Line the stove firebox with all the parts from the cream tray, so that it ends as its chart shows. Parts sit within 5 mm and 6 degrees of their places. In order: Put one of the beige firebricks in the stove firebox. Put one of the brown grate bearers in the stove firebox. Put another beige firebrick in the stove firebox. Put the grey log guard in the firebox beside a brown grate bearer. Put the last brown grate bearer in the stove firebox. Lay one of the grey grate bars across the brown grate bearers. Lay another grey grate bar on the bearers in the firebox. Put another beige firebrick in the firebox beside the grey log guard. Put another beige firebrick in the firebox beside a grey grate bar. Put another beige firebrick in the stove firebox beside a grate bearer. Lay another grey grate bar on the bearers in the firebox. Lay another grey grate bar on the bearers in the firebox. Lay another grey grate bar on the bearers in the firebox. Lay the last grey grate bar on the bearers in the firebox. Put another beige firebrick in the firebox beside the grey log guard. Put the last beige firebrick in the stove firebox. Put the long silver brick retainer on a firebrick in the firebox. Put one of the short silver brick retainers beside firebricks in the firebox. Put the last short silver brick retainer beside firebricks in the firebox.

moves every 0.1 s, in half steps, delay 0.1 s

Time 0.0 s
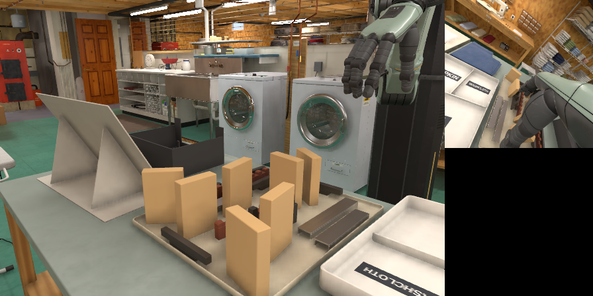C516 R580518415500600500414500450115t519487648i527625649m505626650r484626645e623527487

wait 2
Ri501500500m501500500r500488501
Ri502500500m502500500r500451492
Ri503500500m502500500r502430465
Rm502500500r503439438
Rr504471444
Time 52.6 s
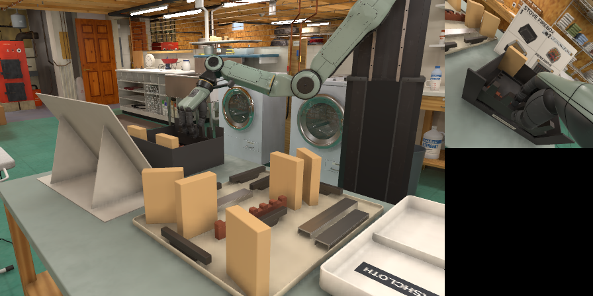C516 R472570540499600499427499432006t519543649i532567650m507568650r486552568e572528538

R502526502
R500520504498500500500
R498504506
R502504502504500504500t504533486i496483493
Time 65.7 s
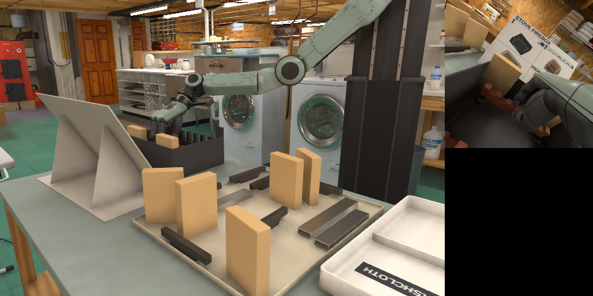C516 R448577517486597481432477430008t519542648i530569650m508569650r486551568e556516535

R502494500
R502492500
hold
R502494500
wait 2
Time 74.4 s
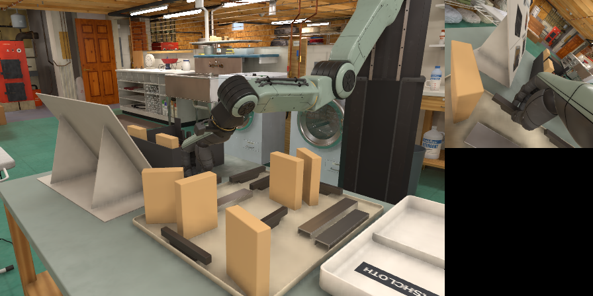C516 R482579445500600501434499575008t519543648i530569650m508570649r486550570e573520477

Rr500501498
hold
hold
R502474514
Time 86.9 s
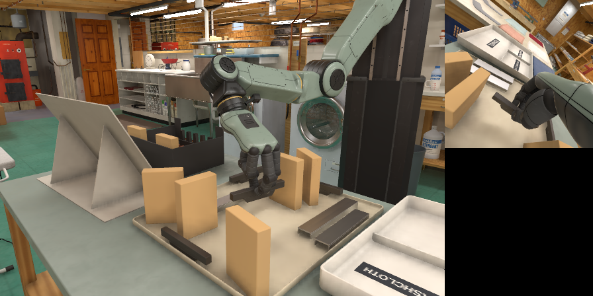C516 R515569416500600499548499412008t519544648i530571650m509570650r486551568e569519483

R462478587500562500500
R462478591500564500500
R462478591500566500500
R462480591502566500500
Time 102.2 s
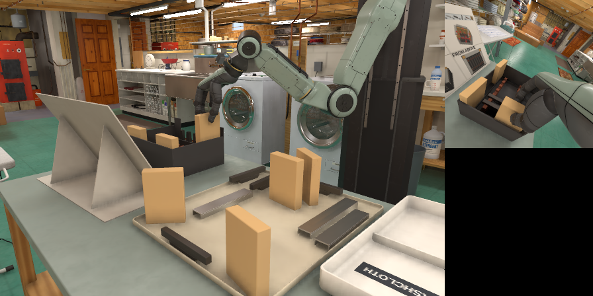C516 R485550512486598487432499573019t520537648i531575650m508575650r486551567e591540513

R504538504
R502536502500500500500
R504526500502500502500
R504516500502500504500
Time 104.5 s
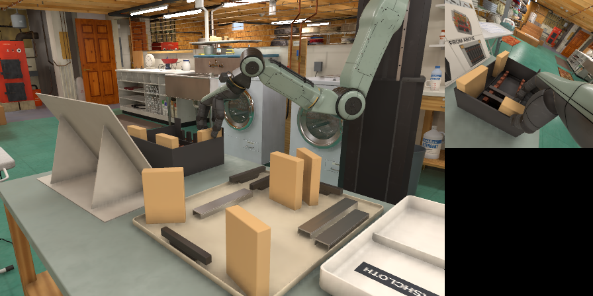C516 R487562513485598488432498573023t520535649i531577650m508577650r486551567e597542514

R502468498t500493500i499508499m500508499r500498505
R508464490500496498500t500494500i499506499m500506499r501497508
R518464476502490498500t500497501i500502500m500502500r501497508
R537470457502482498500r500499507
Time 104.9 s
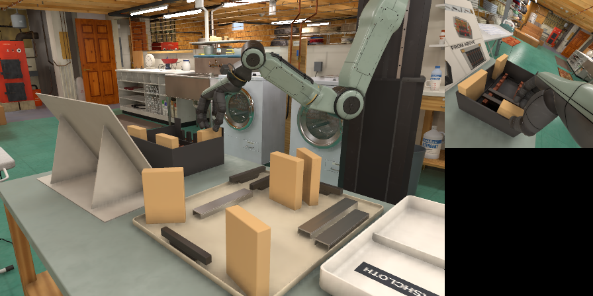C516 R488556512485598488431498573036t520529648i531584650m508584650r486549572e596541513

R555480437502474496500t500501500
R569486421504466494500
R578490413506462494500r500500501
R580492409506462496500r500500501
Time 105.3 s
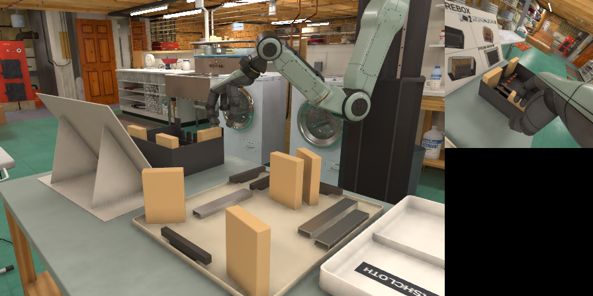C516 R499551499489599489419498558035t520529649i531583650m508584650r486548579e602543512

R580494407504462494500
R580494407504462494500
R582494407506462496500
R582496405506462496500
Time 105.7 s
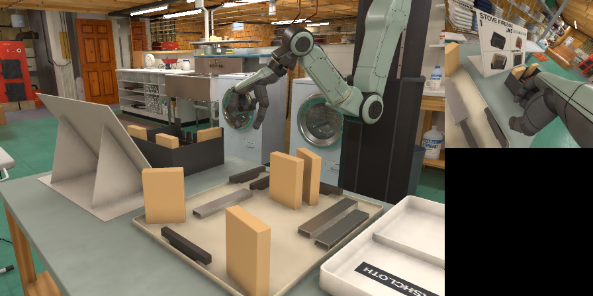C516 R517549479495600492405498532035t520529648i531583650m508583650r486548580e611545510

R582498405506462496500
R580498407506462496500
R580502409504462496500
R573508417504466496500
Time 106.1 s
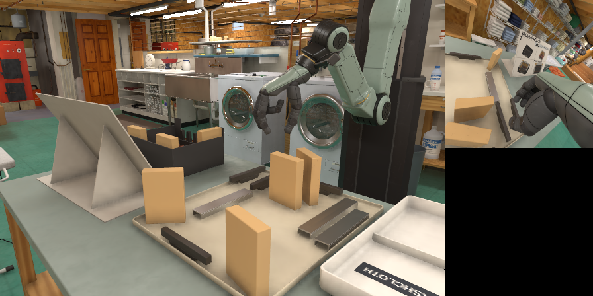C516 R536548458498600497400498504035t520529648i531583650m508583650r486548580e617546509

R561514431504470498500
R541522453502480498500
R520528474500490498500
R508518490
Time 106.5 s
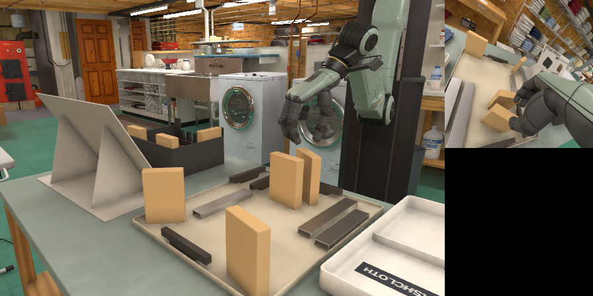C516 R549551444499600501402499483035t520529648i531583650m508583650r486548580e620546508

hold
R500502500
hold
hold
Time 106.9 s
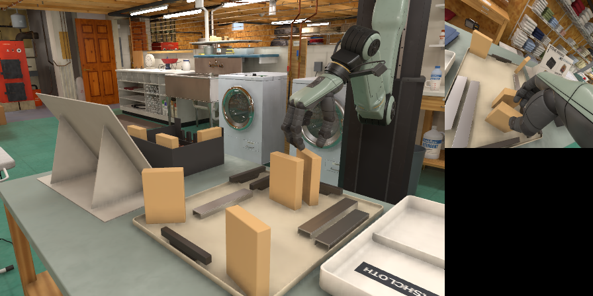C516 R550553442499600500402499481035t520529648i531583650m508583650r486548580e621546509

hold
hold
R498500500
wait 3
R500516502500498500500
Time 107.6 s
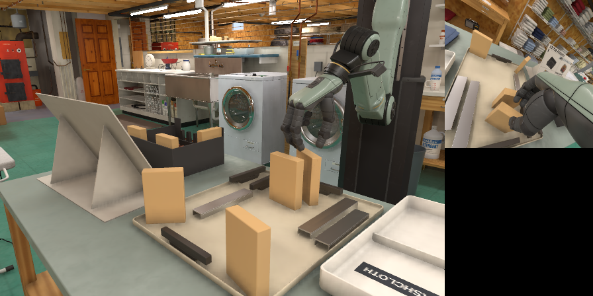C516 R550554442499600500402499481035t520529648i531583650m508583650r486548580e621546509

R502534504
R502538504
R500534502
R500522500
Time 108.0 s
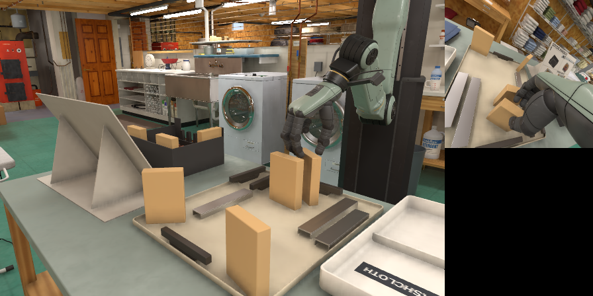C516 R550559443499600500402499480035t520529648i531583650m508583650r486548580e623547513

hold
hold
hold
R500500502t500502501i500496500m500496500
R498500502t500504501i500494500m500494500
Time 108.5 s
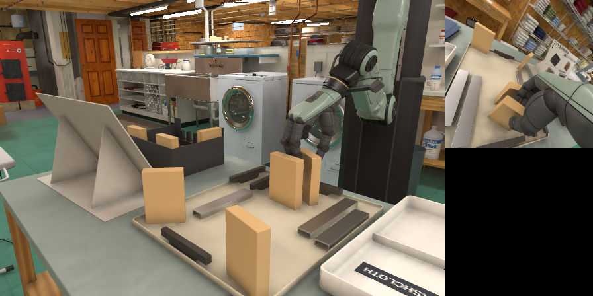C516 R550562443499600500402499480035t520529648i531583650m508583650r486548580e624547514

Rt500504500
Rt500506500i499494500m500494500
Rt500506500i499494500m500494500
Ri500494500m500494500
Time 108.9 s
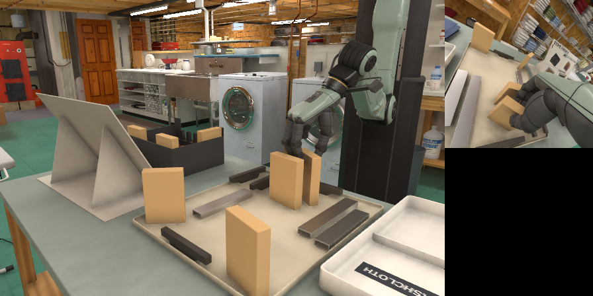C516 R550562443499600500402499480023t520534649i531576650m508576650r486548580e624547514

Rt500506498i500496499m500497498
Rt501519494i499492497m499492496r500500497
Rt503531488i497487494m499487493r500500496
Rt503533487i497484494m499485493
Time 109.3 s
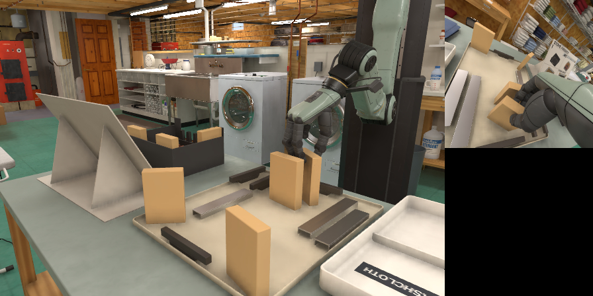C516 R550562443499600500402499480020t520536649i531575650m508575650r486548578e624547514

Rt503533488i497483494m499484493r500500497
Rr500500497
R500496500r500500497
R500494500r500501497
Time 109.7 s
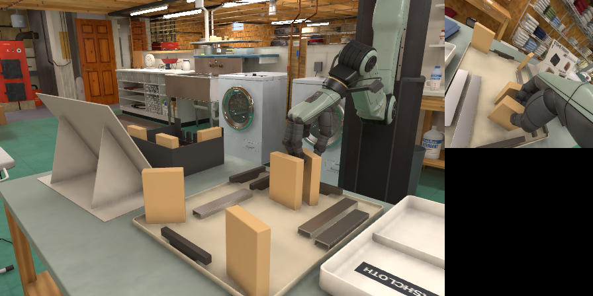C516 R550562443499600500402499480019t519537649i530575650m508575650r486548574e624547514

R500486500r500501497
R500476500
R500464500i498482494r500501497
R500456500
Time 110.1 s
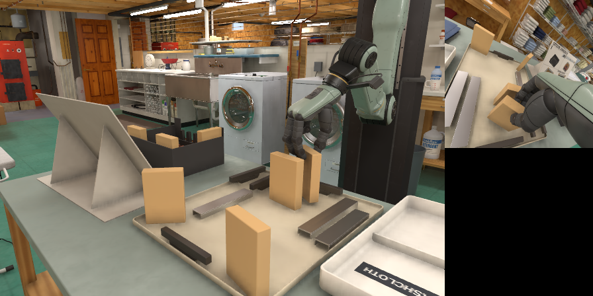C516 R550559443499600500402499480019t520537649i530575650m508575650r486549571e624547513

R500468500
Rr500501498
R500496500
hold
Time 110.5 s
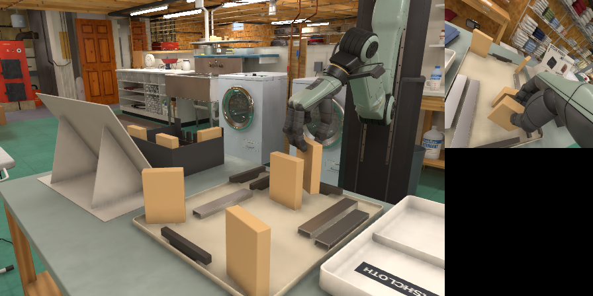C516 R550555443499600500402499480019t519537649i531574650m508575650r486551568e622546511

R500492502
R494474514500502500500
R481456532500506500500
R463448559500512498500
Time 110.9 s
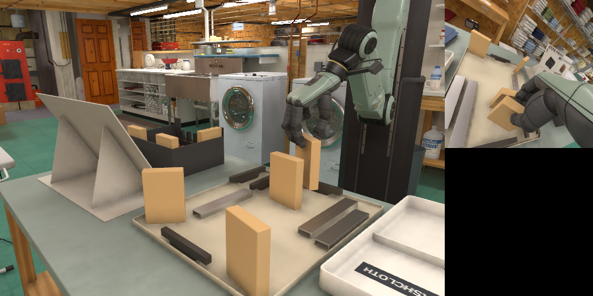C516 R549551445499600500402499481019t519537649i531574650m508575650r486551567e621546510

R445446583502518498500
R428448589502522500500
R416452587502524500500
R405456580502526500500
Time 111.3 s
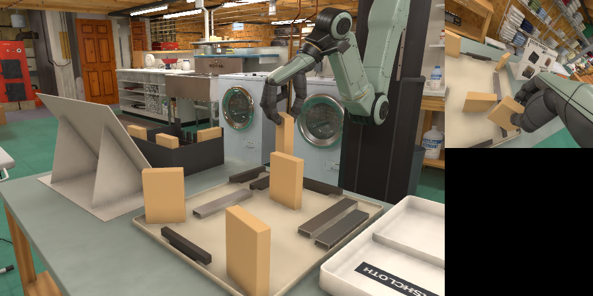C516 R535540463500600500400500496019t519537649i531574650m508575650r486551567e614545507

R397458572502526502500
R391462570502524502500
R391464570502524502500
R391466568502526504500
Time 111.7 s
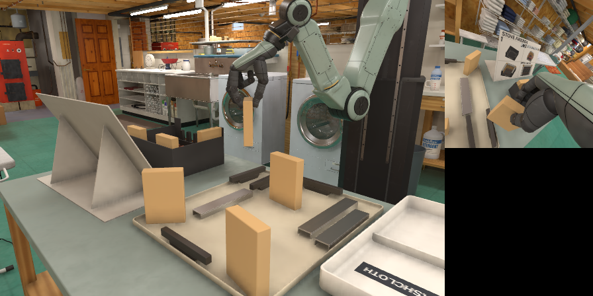C516 R512532479501600500401501514019t519537649i531574650m508575650r486551567e596540503

R389466568502526504500
R389470566502526504500
R389474566502528504500
R393484564502528504500
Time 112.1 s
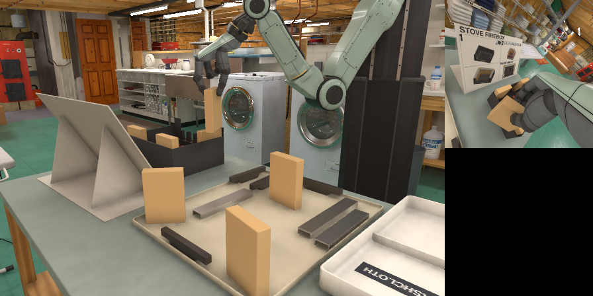C516 R487526494500600501406500534019t519537649i531574650m508575650r486551567e577532504

R401498560502528504500
R421522545500526504500
R446544525500524504500
R468564505500522504500
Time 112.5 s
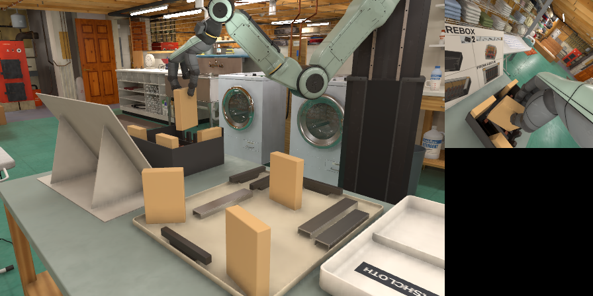C516 R467529506500600501415499552019t519537649i531574650m508575650r486551567e564523506

R484572492500518502500t504532488r500501500
R496566488500512502500
R502552490500506502500
R502528496
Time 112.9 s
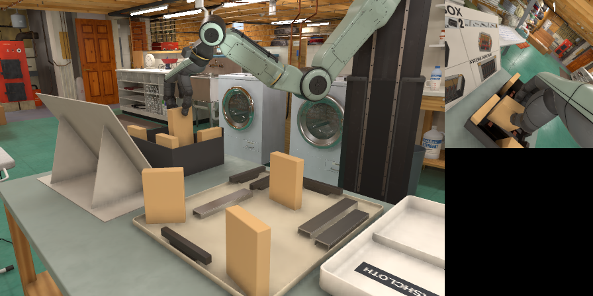C516 R464544505499600501421499562019t519537649i531574650m508575650r486552567e566525506

hold
hold
hold
hold
hold
